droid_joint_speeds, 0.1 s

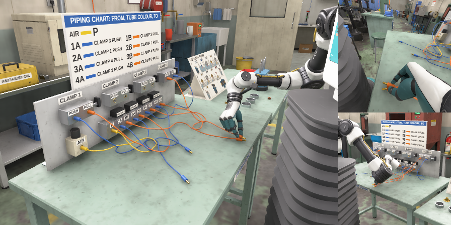R joints -15 42 117 81 -74 -24, 278 -225 31, -36 32 -88, 67 74 0, 1, tips 17 34 125, 16 56 126, 7 44 67, -10 42 60, -21 40 54. Torso joints 389. Base. Camera 439 776 528, 12 -92 -38, -99 -13 1

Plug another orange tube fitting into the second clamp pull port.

[0.00, -0.01, -0.01, -0.01, 0.00, -0.01, 1.00, 0.000, 0.000, 0.000, 0.000, 0.000, 0.000, 0.000, 0.000, 0.000, 0.000, 0.000, 0.000, 0.000, 0.000, 0.000, 0.000, 0.000, 0.000, 0.00]
